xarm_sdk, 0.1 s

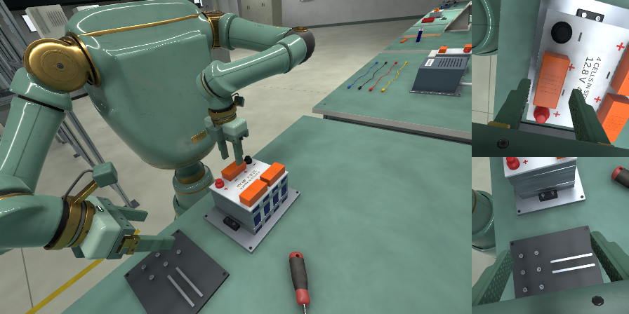R 362 -290 196, 0 62 -79, 100 0 0, 90. L 309 -17 170, 0 0 -100, 100 -1 0, 46. Base. Camera 680 -335 504, -61 55 -57, 73 66 -15
right.set_servo_cartesian([361.5, -289.5, 196.5, 179.9, -38.0, 90.3])
right.set_gripper_position(697)
left.set_servo_cartesian([309.0, -17.2, 170.3, -180.0, -0.1, 89.5])
left.set_gripper_position(358)
base.move(0.0, 0.0, 0.0)

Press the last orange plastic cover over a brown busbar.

right.set_servo_cartesian([361.5, -289.3, 196.5, 179.9, -38.0, 90.3])
left.set_servo_cartesian([310.4, -17.6, 200.9, -179.9, -0.1, 89.5])
left.set_gripper_position(512)
